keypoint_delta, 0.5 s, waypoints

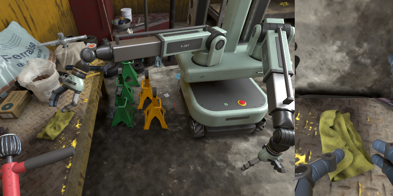R -376 516 510, -45 64 -62, -87 -17 46, 39, tips 0 -8 145, 12 49 147, -12 49 147. L 499 828 389, 0 100 0, -100 0 -8, 126, tips 0 75 145, 12 -74 147, -12 -74 147. Camera 1024, -3 68 73, 100 4 0

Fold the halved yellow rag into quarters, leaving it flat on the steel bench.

R505535498494503506502500500t500500500i500499499m500498499 L500500500
